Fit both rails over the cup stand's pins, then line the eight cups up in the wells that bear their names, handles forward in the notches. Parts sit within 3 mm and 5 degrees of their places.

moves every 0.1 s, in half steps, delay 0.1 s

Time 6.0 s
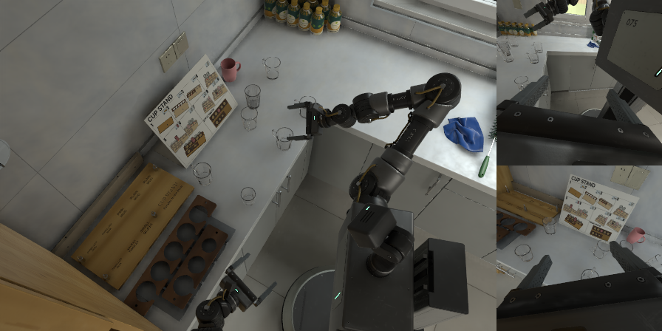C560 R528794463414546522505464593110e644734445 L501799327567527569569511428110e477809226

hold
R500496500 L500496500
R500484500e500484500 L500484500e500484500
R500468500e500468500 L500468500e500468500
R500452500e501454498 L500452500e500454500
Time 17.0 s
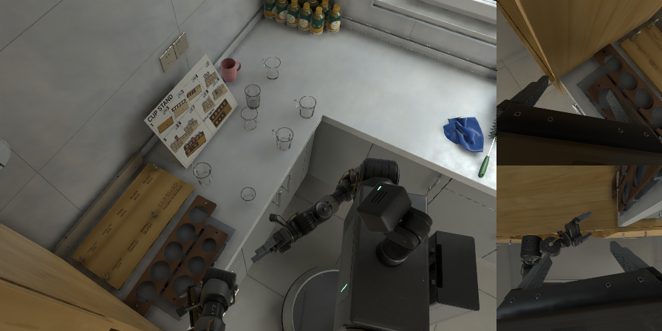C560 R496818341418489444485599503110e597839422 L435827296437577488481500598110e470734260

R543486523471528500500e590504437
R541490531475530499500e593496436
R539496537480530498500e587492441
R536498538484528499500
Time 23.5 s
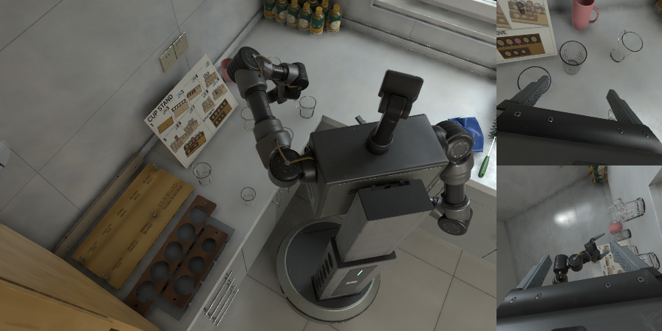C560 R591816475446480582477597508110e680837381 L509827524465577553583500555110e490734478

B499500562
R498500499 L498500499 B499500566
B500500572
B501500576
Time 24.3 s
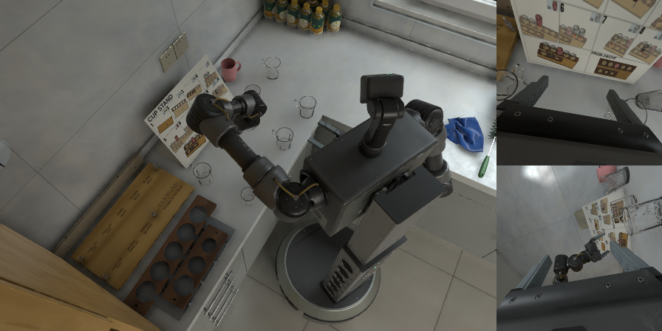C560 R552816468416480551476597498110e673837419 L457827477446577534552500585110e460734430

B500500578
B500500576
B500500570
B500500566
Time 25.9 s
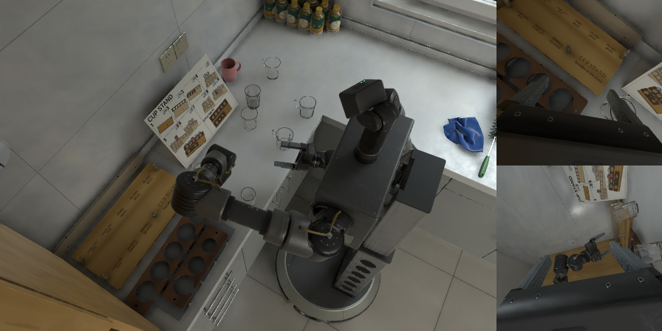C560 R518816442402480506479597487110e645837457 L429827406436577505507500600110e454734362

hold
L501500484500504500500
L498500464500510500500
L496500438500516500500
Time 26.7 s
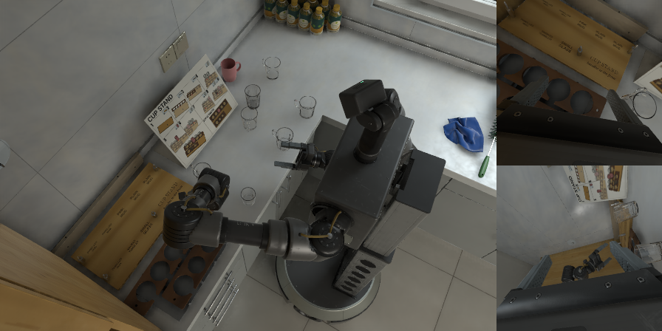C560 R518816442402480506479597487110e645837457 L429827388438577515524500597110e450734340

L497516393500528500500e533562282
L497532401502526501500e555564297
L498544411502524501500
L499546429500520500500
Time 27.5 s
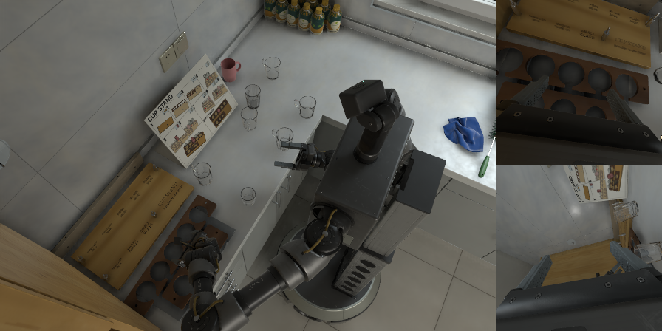C560 R518816442402480506479597487110e645837457 L428839357444577532550500587110e466754277

hold
hold
hold
L487514500
L473530500500498500500
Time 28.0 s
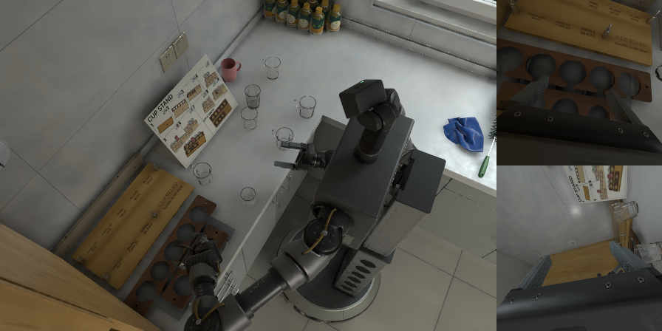C560 R518816442402480506479597487110e645837457 L428841356445576533551500586110e468756275

L459548504
L449562510498498499500
L450564514
L457554516
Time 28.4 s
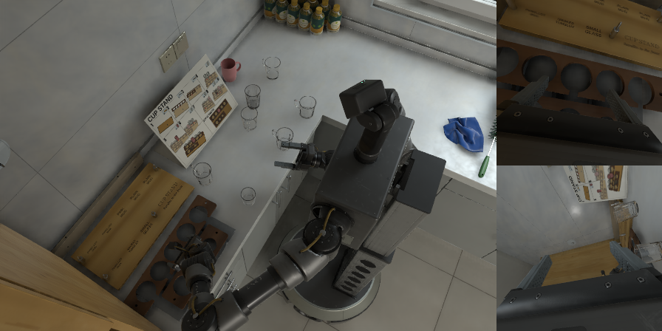C560 R518816442402480506479597487110e645837457 L420849357444577532550500587110e465760280

L471540514e481518534
L480528511e486512527
L487518509e490508520
L490514505
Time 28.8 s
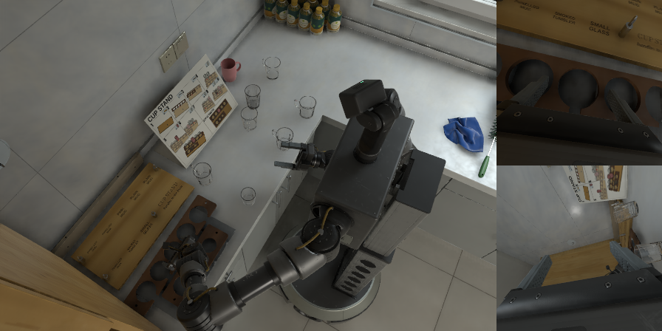C560 R518816442402480506479597487110e645837457 L413859359445577532550500587110e461764288

L494508505
hold
hold
L500500500500500500460
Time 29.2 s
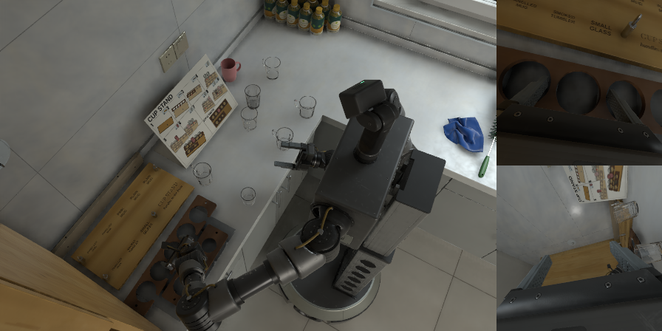C560 R518816442402480506479597487110e645837457 L412861360444577532550500587110e460765289

L500500500500500500460
L500500500500500500460
L500498500500500500490
L500498500500500500490
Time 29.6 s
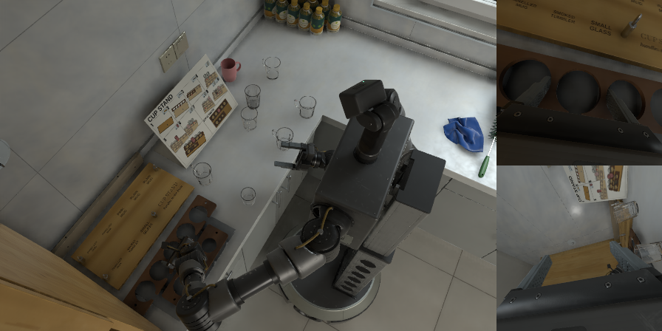C560 R518816442402480506479597487110e645837457 L412861360445577532550500587101e460765289

L500498500500500500490
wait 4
L502486501
L502470501
L499452504500498500500
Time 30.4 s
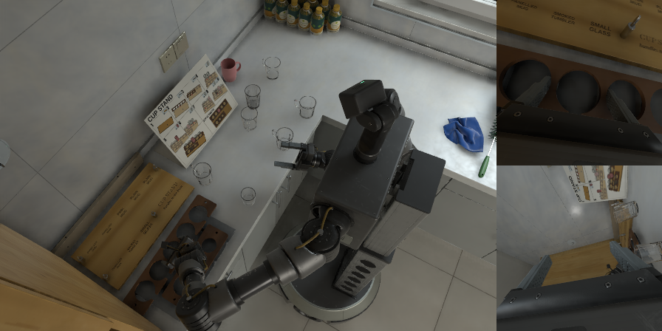C560 R517816442402480506479597487110e645837457 L412859360445577532550500587101e460765289

L495438511500496500500
L489428528500490500500
L483424543500482500500
L477428554499478502500e467458567
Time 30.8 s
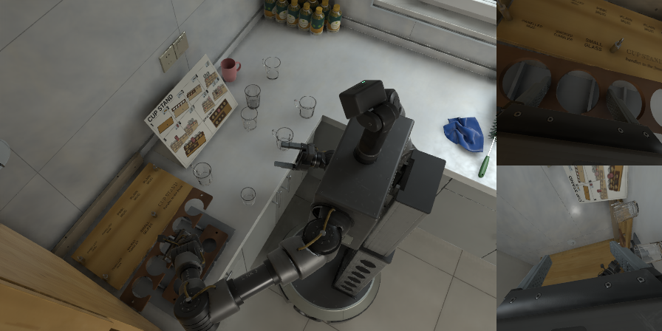C560 R518816442402480506479597487110e645837457 L411846364443577529545500589101e460759289

L477434556499478502500e464454579
L481446551500482500500
L485454542500484500500
L489468528500488500500
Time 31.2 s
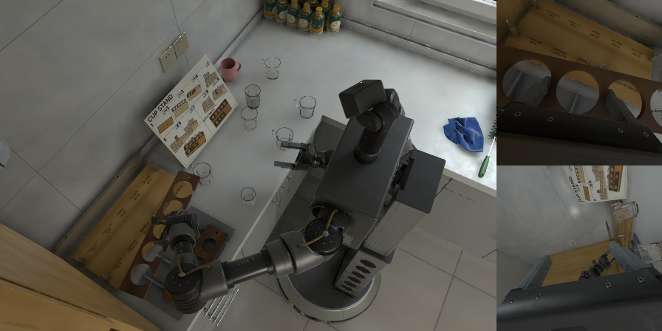C560 R518816442402480507479597487110e645837457 L406833375439577520531500595101e452749305

L492478519
L495488511500496500500
hold
hold
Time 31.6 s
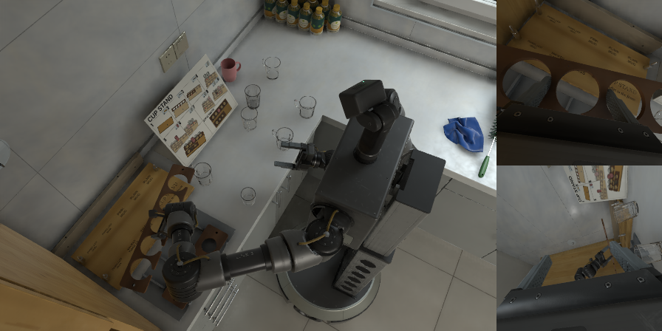C560 R518816442402480506479597487110e645837457 L405830377438577518527500596101e451748309

hold
B500500496
B500500483
L501500502 B500500464
B500500449
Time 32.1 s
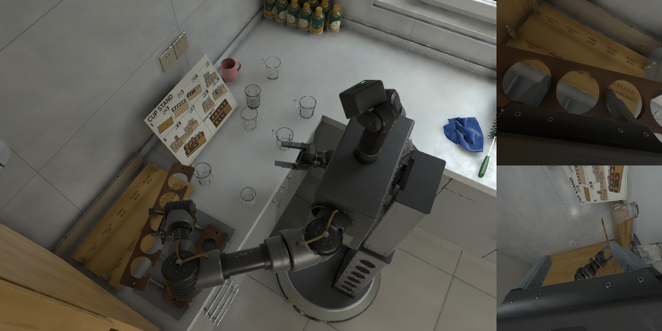C560 R519816443402480508479597487110e647837455 L405830381439577519529500596101e450748312

R503500505 L502498507 B500500441
B500500438
L502498501499502502500 B500500443
B500500455
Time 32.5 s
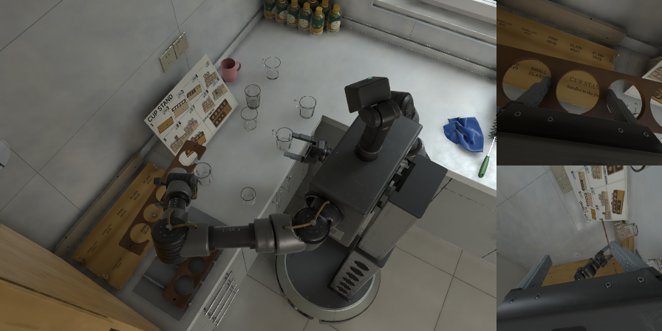C560 R530816454405480525477597491110e658837445 L407830413443577529545500589101e439748337

L501498498500500500500 B500500470
L499498496
R499500498 L497498495
hold
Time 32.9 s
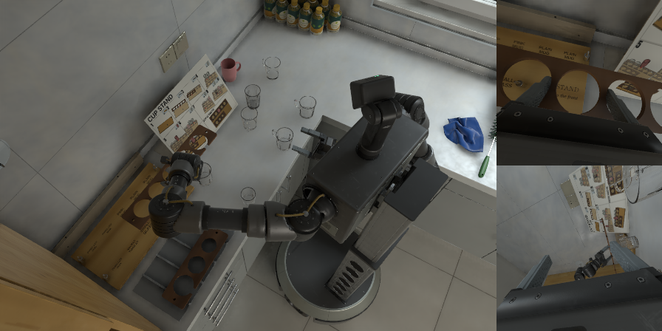C560 R537816460408480534477597493110e664837437 L411830430446577534554501584101e436747352

hold
hold
hold
L488494490
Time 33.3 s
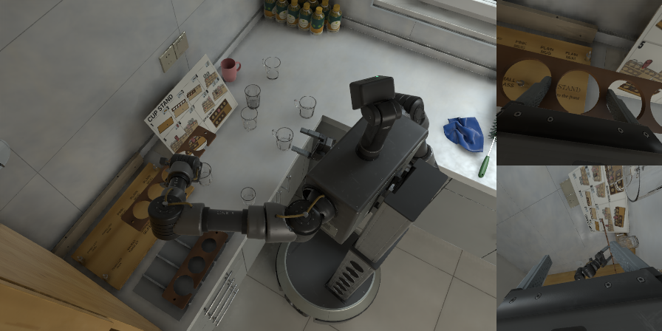C560 R537816459408480534477597493110e663837438 L410830429446577534553500585101e436748351

L472490477
L453482463
L439478454
L427474444500498500500
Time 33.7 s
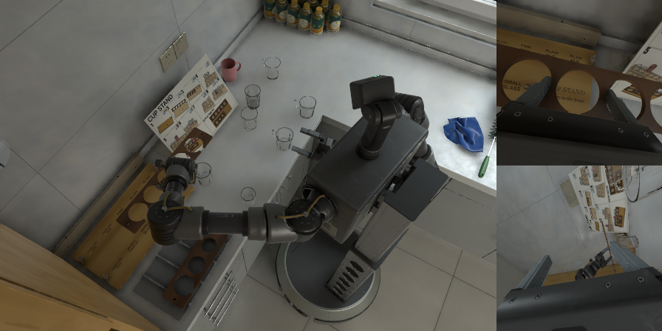C560 R537816459408480533477597493110e663837438 L404828424446577534554500584101e436747342

L420472440
L420470440e508488446
L424472441500498500500
L435476451
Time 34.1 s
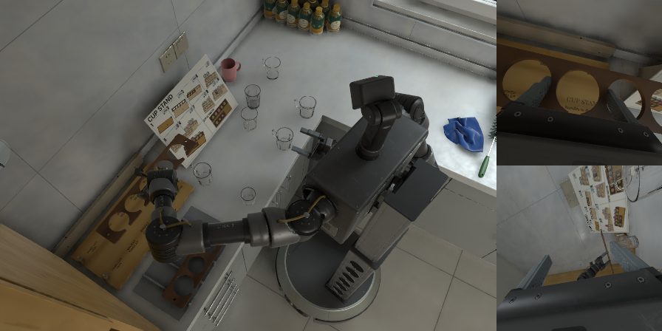C560 R537816459408480533477597493110e663837438 L389823413446577534553500585101e437746333

L448482459500498500500
L463486472
L475490480
L488494490
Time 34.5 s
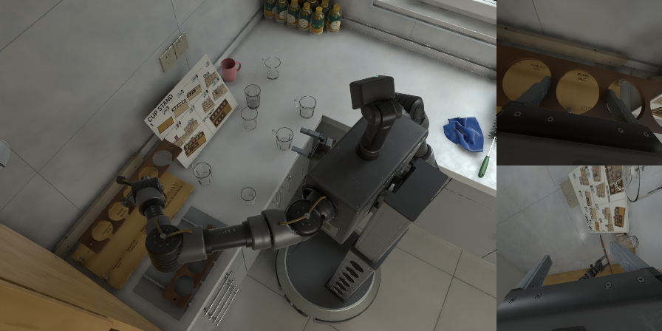C560 R537816459408480533477597493110e663837438 L378820404446577533552500585101e438745327

hold
hold
hold
hold
L485510500
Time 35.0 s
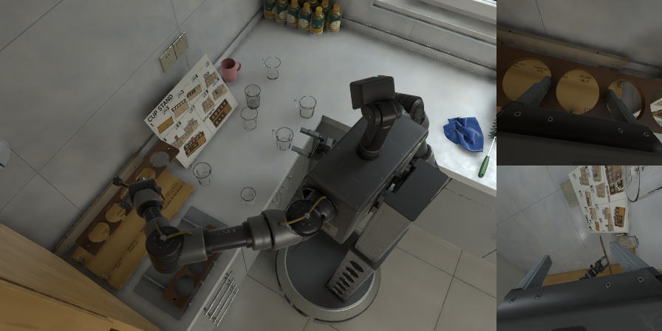C560 R537816459408480534477597493110e663837438 L377819403445577533552500585101e438745326

L469522499
L448540499
L432552498500498500500
L420562497
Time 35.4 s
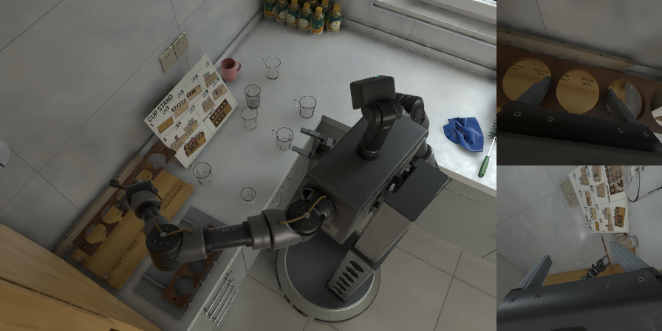C560 R537816459408480534477597493110e663837438 L371823403446577533552500585101e438748329

L418568496
L436572497
L459574498
L484564499
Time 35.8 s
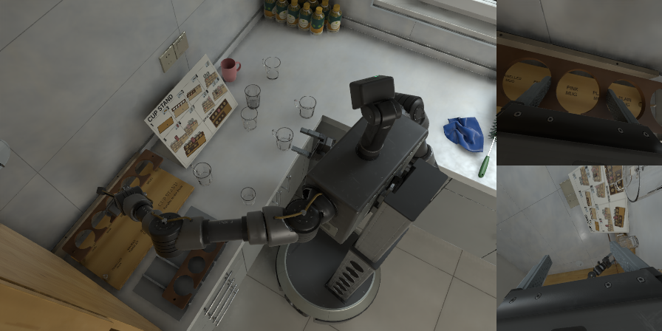C560 R536816459408480534477597493110e663837438 L354839403446577533552500586101e436760344

L496550499
L500532500
L502522501
L502516501
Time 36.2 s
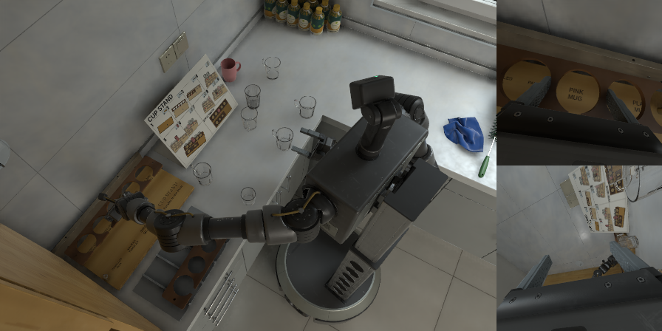C560 R537816459408480534477597493110e663837438 L353848402445577533551500586101e436765347

L502516501
L500516500
L500518500
L500514500
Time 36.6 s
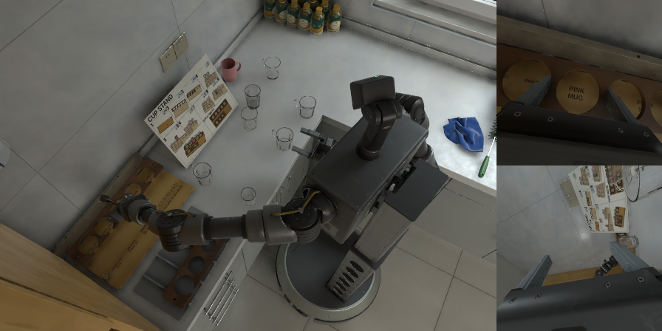C560 R537816459408480533477597493110e663837438 L353851402445577533551500586101e437768348

L500512500
hold
hold
hold
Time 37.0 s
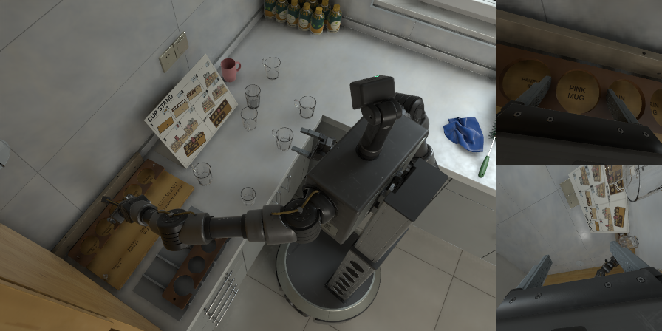C560 R537816459408480534477597493110e663837438 L353854402445577533551500586101e437770349

L500500500500500500514
hold
hold
hold
hold
